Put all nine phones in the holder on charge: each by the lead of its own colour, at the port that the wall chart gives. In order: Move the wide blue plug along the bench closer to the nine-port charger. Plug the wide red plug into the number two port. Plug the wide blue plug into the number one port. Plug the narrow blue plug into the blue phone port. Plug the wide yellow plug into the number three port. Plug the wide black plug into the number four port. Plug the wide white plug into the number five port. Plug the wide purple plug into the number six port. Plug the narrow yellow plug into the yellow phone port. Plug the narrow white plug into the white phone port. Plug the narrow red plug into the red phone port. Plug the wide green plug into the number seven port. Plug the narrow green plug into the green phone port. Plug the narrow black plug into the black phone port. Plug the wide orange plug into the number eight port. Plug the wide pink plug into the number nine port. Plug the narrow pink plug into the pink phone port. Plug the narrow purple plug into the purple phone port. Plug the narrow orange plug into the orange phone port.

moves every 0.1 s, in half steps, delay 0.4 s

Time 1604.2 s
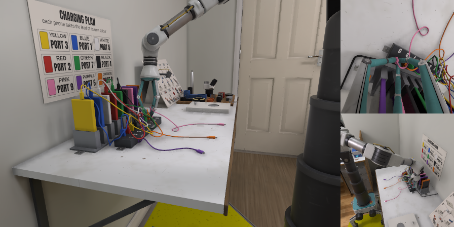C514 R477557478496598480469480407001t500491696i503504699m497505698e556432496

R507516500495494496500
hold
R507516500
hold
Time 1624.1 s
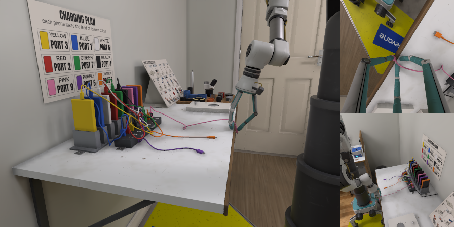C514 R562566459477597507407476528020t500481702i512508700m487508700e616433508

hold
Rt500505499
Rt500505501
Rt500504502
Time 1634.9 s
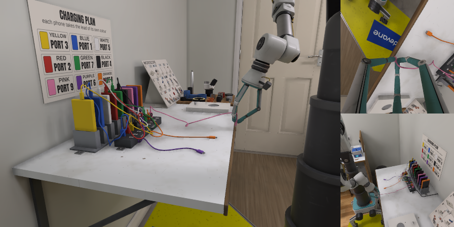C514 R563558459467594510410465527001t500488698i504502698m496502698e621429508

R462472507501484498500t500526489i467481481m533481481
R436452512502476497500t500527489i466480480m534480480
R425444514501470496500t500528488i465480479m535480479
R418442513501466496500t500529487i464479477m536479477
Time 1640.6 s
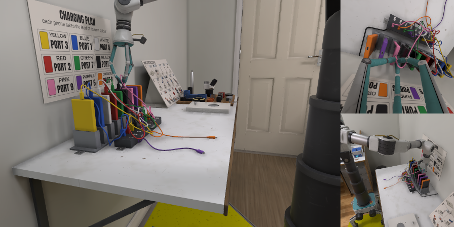C514 R449521477495598483458483411000t500489697i503503698m497503698e543422489

R504508501498496499500
R504510501497492498500
R503512502495490496500
R503514502495490496500
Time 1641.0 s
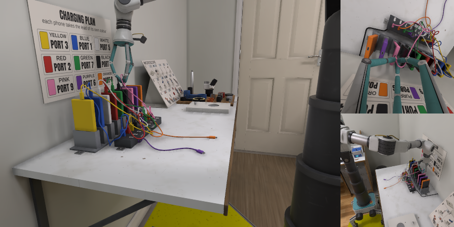C514 R450521478495598483458482411000t500489697i503503698m497503698e543421489

R505512504494498501500t500535483
R508512503496506505500
R510510503503514510500
R511510498508518509500e521492518
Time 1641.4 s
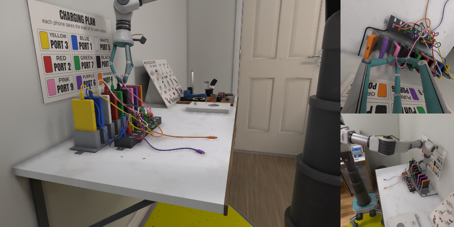C514 R450521478497598481462481409000t500490697i503503698m497503698e541423488

R508510496512518504500
R504510495510514497500
R501510498505502494500
R502510501498494493500
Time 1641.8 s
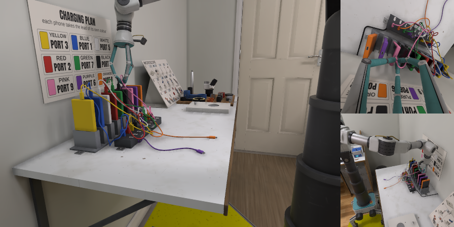C514 R450522478493598481459480411000t500490697i503503698m497503698e545422491

R504510505494490495500
R505510504494490498500
R506510502496494499500
hold
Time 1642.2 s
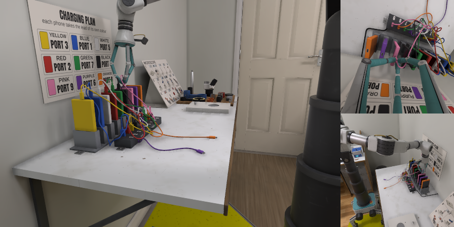C514 R450522477493599486454484413000t500490697i503503698m497503698e544421490

hold
hold
R506512502498496499500
R505512504500492497500
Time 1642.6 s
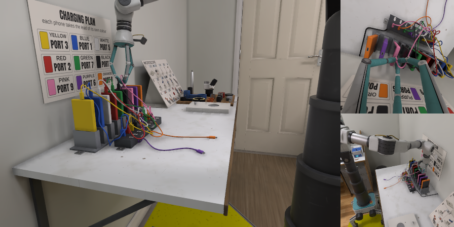C514 R450522477495598483458482411000t500490697i503503698m497503698e543422489

R505514504497490498500
R505516504494490498500
R508516503493498500500
R509514504495506504500
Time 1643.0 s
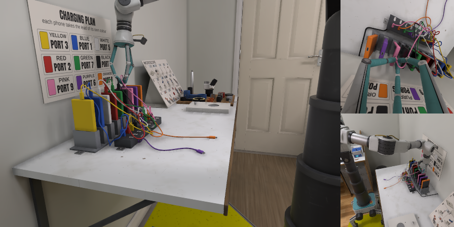C514 R450522478496598482460482410000t500490697i503503698m497503698e542422489

R509514502502514507500
R510514497510518507500
R506512495513516502500
R504512495512512497500
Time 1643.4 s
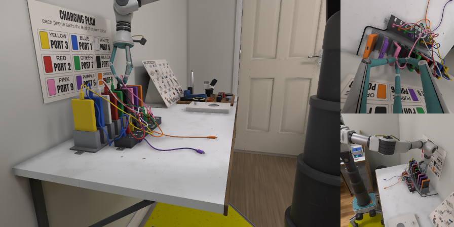C514 R450522478495598479461479410000t500490696i503503698m497504698e542423488

R501512498505504494500
R504514501498494493500
R506514505494490495500
R506512505494492498500
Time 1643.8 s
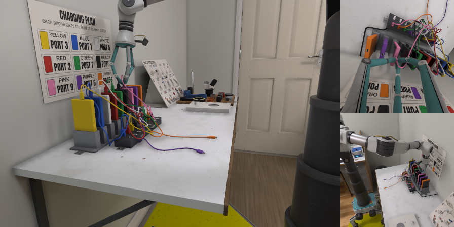C514 R450522477492599486454484413000t500490696i504503698m498504698e545422491

R508512503496494499500
R508512503497498500500
hold
hold
